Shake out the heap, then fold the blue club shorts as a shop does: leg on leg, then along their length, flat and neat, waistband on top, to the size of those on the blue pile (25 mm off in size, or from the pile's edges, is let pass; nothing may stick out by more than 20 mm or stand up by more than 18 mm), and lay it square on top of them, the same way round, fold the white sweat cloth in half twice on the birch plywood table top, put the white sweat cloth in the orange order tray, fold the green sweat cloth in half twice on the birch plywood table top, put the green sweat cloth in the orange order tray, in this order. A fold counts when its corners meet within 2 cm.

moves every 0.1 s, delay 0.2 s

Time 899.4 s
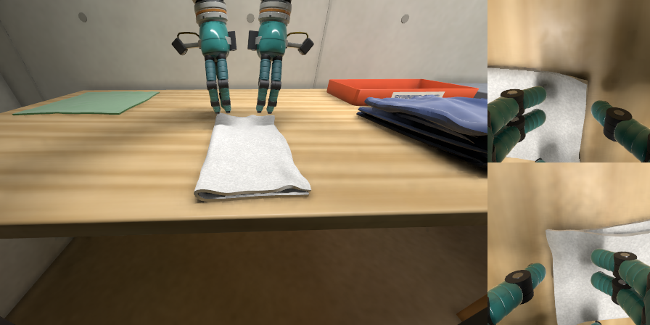C532 R511527358492599490505490401040t500471645i512527647m488527647e562469305 L488527357509599489497512599040t500529646i512472647m488472647e437468305 E500532

R501513500500501500500 L501512499
R501511500 L501510500
R501507500 L501507500
hold
hold
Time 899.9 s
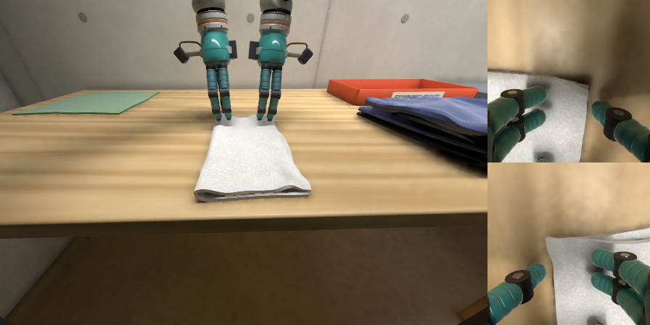C532 R511533358492599490504490401040t500471645i512527647m488527647e563472305 L488532357509599489497511599040t500529646i512472647m488472647e437471304 E500532

hold
R500501500 L500501500
R500502500 L500502500
R500504500 L499503500
R500504500 L499504500
R499504500 L500504501
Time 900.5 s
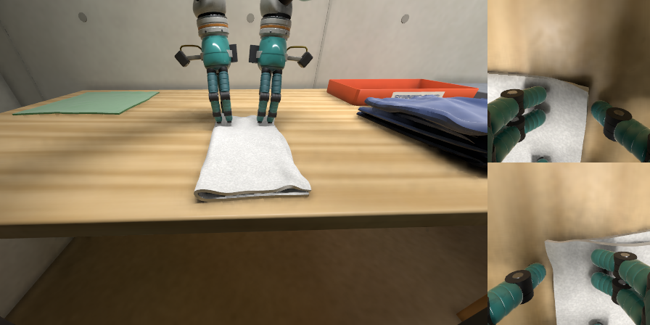C532 R511533358492599490504490401040t500471645i512528647m488527647e562473305 L488533357509599489497511599040t500529646i512472647m488472647e437471304 E500532

R499504500 L500504501
R500505500 L499504500
R500500500 L500499500m500500499
hold
Ri500501500 Li500499500
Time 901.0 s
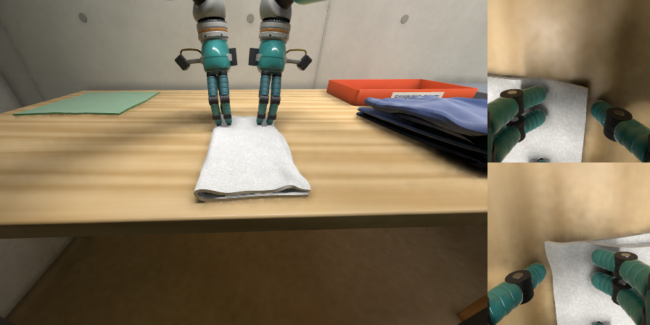C532 R511534358492599490504490401040t500471645i512528646m488528647e562473305 L488534357509599489497511599040t500529645i512472647m488472647e437472304 E500532

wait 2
Rm500501500
Rt500505500i500496501m500495500 Lt500495500i500505500m500504500
hold
Rt500505500i500495500m500495500 Lt500495500m500504500
R500501500t500505500i500494500m500494500 L500501500t500495500i500505500m500504500
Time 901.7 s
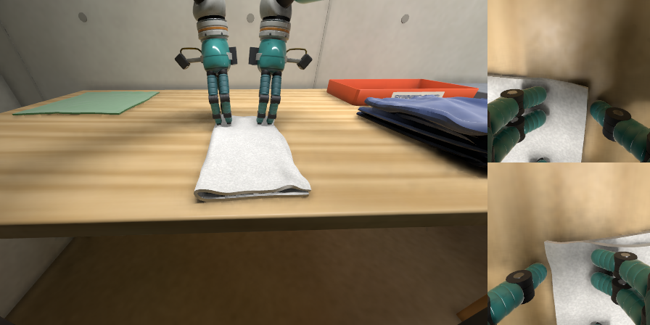C532 R511534358492599490504490401033t500475645i512526647m488524647e562473305 L488533357509599489497511599033t500525645i512475647m488475646e437472304 E500532

Rt500505500i500494500m500494500 L500502500t500495500i500505500m500504500
R500502500t500505500i500495500m500494500 L500503500t500495500i500505500m500504500
Rt500505500i500494500m500494500 Lt500495500i500505500m500504500
Rt500505500i500494500m500494500 Lt500495500i500505500m500504500
Rt500505500m500494499 L500503501t500495500i500505500m500504500
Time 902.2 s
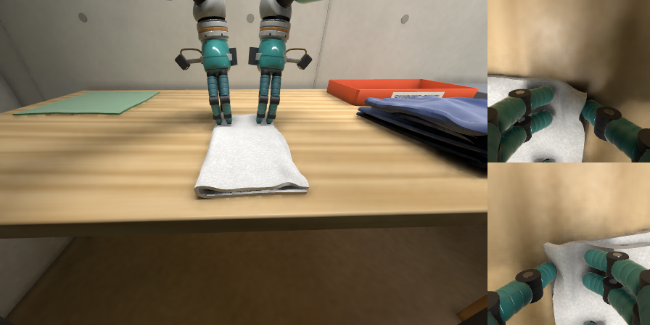C532 R511534357492599490504490401020t500482645i512520647m488518647e562473305 L488534357509599489497511599021t500518645i512480647m488480646e437472304 E500532

R500503501t500505500i500494499m500493499 Lt500495500i500505500m500504500
Rt500505500i500494499m500494499 Lt500495500i500506500m500504500
Rt500505500i500494500m500494500 Lt500495500m500504500
Rt500505500m500494500 Lt500495500i500506500m500504500
R501502502t500505500i500497500m500494500 L500503501501500499500t500495500i500501500m500505500
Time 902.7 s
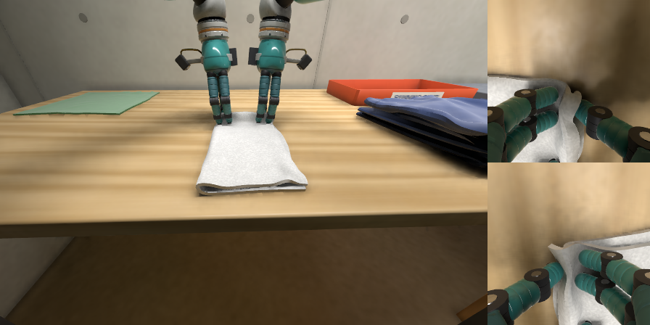C532 R511534357492599490504490401009t500488646i512516647m488512647e562473305 L488534357509599489497511599010t500511646i512484647m488484646e437472304 E500532

R501503502t500506500i500499500m500492499 Lt500494500m500505500
Rt500506497i500494498m500493497 Lt500494500m500505500
Rt500518491i500484494m500483492 L500503501t500493499m500506499
R501503501t500528483i500475489m500475487 Lt500498498m500507499
R500502501t500530480i500474487m500472485 Lt500492496i500505498m500506497
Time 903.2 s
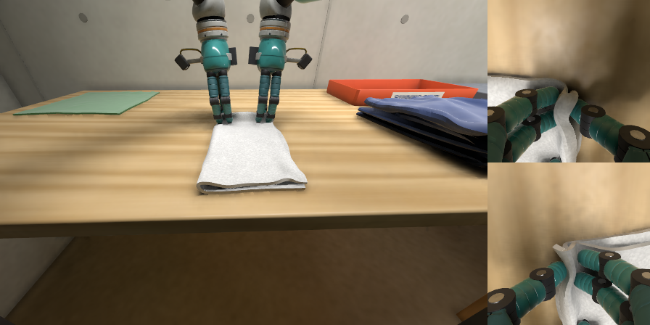C532 R511534358491599490504490401003t500492645i512513647m488510648e562473305 L488534357510599490497510599006t500507647i512483647m488486648e437472304 E500532

Rt500529481i500476488 Lt500480490i500515495m500515494
Lt500470482i500523490m500523489
Lt500467478i500526488m500526487
hold
L499502500
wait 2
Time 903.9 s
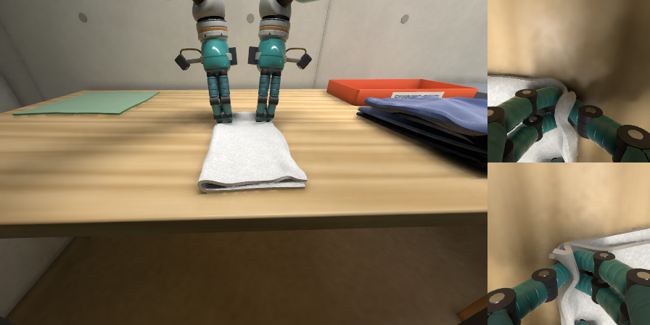C532 R511534357491599490504490401000t500493645i512510646m488510647e562473305 L488534357510599490497510599002t500505646i512484646m488488647e436472304 E500532

R502498501501500499500 L499498500501500501500
R502492500502500499500 L499492499502500501500
R502485498504500500500 L499486496503500501500
R502480496506501500500 L499481494504500501500t500469479
R502478494507501500500 L499478493507499501500
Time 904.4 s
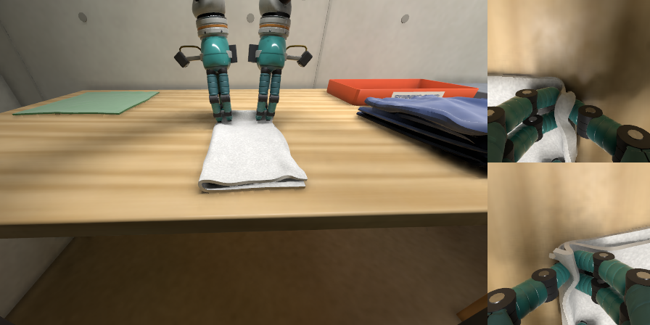C532 R511531357492599492504492400000t500493645i512510646m488509647e565471305 L488531357509599492497508600002t500505646i512484646m488488647e434470304 E500532

R502478492508501500500 L499478491508499500500
R502480490509501500500 L499480488509499500500
R502483487509501500500 L499483487509499500500
R502487485508501500500i500478489 L500486485508499500500
R502490483508501500500 L500488483508499501500
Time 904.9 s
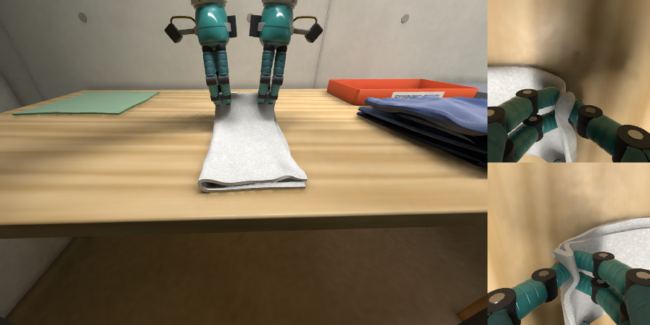C532 R511520353491599507503507400000t500493645i512510646m488509647e577466304 L488520352508599507496494600002t500505646i512485646m488488647e423465303 E500532

R502492480508501500500 L500491480508499501500e485491496
R502493478508501500500 L500493478507500500500
R502495481506501500500 L500495481506500500500
R502498486504501500500 L499498485504499500500
R502500492 L499500491
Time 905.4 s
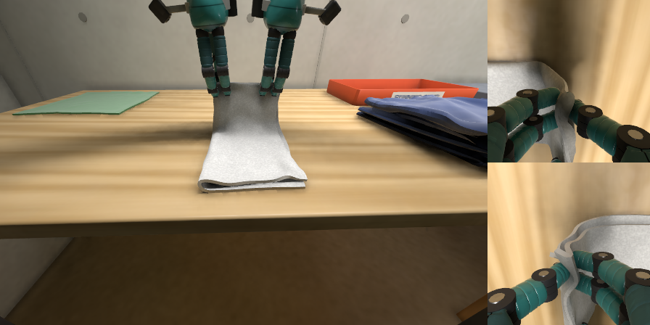C532 R512515343491597522501522402000t500493645i512509646m488509647e586464301 L489515342508597521495479598001t500505646i512485646m488489647e415462300 E500532

hold
R501500500
hold
B499500500
B490500500
B475499501
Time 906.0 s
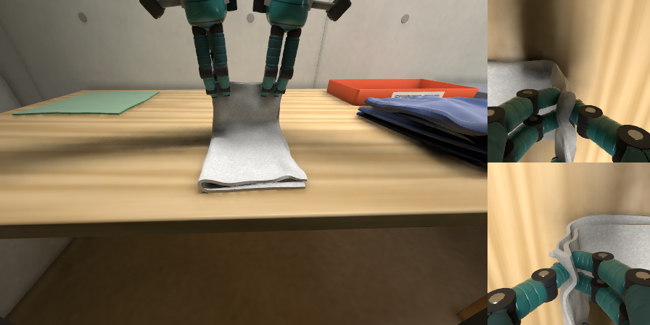C532 R512515340491597524501524403000t500493645i512509646m488509647e587464300 L489515339508597524495477597001t500505646i512485646m488489647e414462300 E500532

B462498501
B459498501
B467499501
B483500501
hold
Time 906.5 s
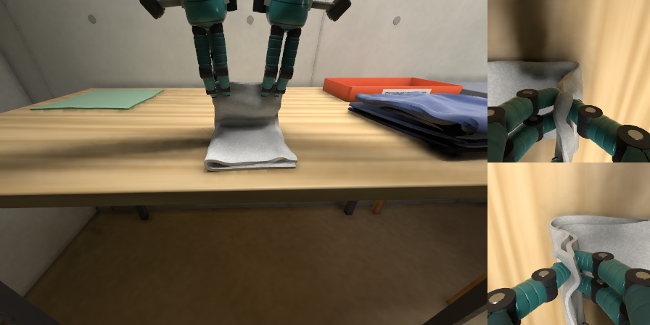C533 R514516329491596525500525403000t500493645i512509646m488509647e589466288 L491515328508597524496476597001t500505646i512485646m488489647e416463289 E500532

hold
hold
hold
hold
hold
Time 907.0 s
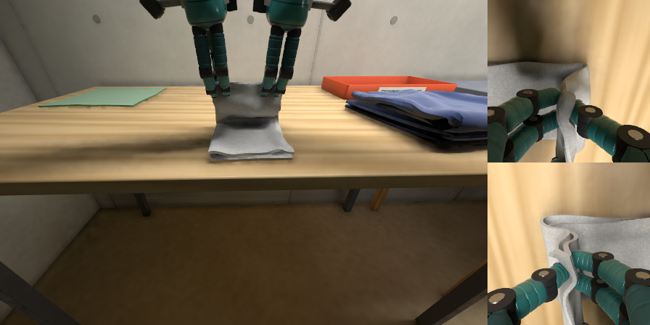C532 R512515338491597524499524403000t500493645i512509646m488509647e586464297 L489515337508597523496477597001t500505646i512485646m488489647e413462299 E500532

hold
R501501497502500500500 L501502497502500500500
R502503494504500500500 L502503494504500500500
R503506491507501500500 L503506491507499500500
R504508490509501500500 L503509490509499500500
